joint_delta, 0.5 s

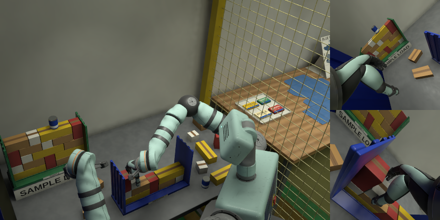R joints 126 26 -98 96 117 -106 161, 497 30 131, 1 0 -100, 84 -54 1, 61, tips 12 2 104, 18 76 105, 4 76 105. L joints 77 52 -11 86 110 -128 53, 599 260 276, 0 -2 -100, -91 42 -1, 63, tips 13 -2 105, 18 -77 105, 3 -77 105. Torso joints 197. Base. Camera 11 903 1188, 31 -75 -58, -91 -42 5

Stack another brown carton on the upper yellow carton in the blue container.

R560642529579572454451502t500500500i499501500m500501500 L498498500500498501499501i500500500m500500500 T501 B500500500
